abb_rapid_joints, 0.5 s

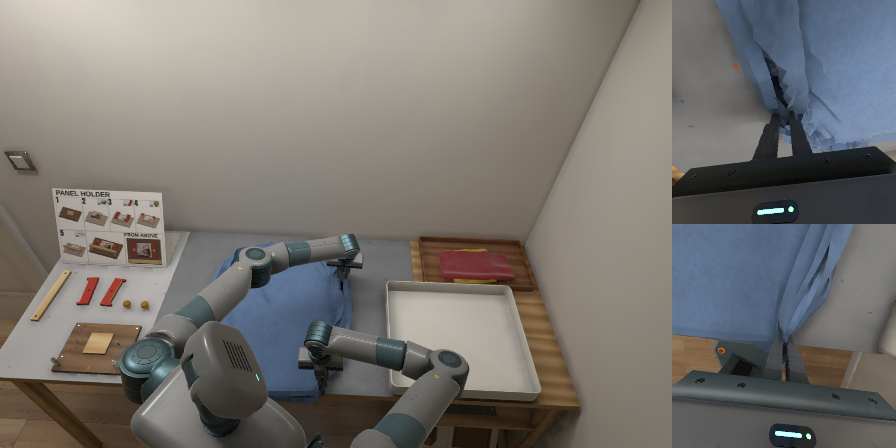R joints 70 15 -95 121 -112 93 -100, 408 3 47, 2 -3 -100, 44 -90 3, 6. L joints 75 11 -92 45 -116 72 -113, 836 170 17, 25 19 -95, -45 89 6, 18. Torso joints 741. Base. Camera -122 -322 1349, 62 34 -70, 49 -87 2
T_ROB_R: MoveAbsJ [70.5,15.2,-95.1,121.3,-112.1,93.2,-99.6], vmax, fine, tool0;
T_ROB_R: g_MoveTo 6.1;
T_ROB_L: MoveAbsJ [75.4,10.6,-92.0,45.4,-115.9,71.8,-112.5], vmax, fine, tool0;
T_ROB_L: g_MoveTo 17.8;
Set_torso [741.2];
Set_base [0.0,0.0,0.0];

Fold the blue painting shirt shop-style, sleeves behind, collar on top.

T_ROB_R: MoveAbsJ [70.5,15.2,-95.1,121.2,-112.1,93.2,-99.6], vmax, fine, tool0;
T_ROB_R: g_MoveTo 4.1;
T_ROB_L: MoveAbsJ [75.2,10.4,-92.2,44.8,-116.0,72.0,-112.8], vmax, fine, tool0;
T_ROB_L: g_MoveTo 8.8;
Set_base [0.1,0.0,0.0];
